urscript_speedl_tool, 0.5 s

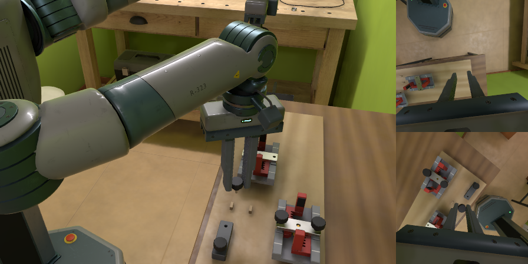R 69 482 507, 0 100 0, -98 0 -20, 24. L 141 422 895, 0 100 0, 25 0 97, 33. Base. Camera 608, 0 59 81, 100 1 0

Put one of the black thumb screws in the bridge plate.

speedl(in_tool([-0.040, -0.056, -0.019, -0.01, -0.01, -0.73]), a=5) # right
rq_move(212) # right
speedl(in_tool([0.000, 0.000, 0.000, 0.00, 0.00, 0.00]), a=5) # left
rq_move(190) # left
set_base([0.000, 0.000, 0.000])
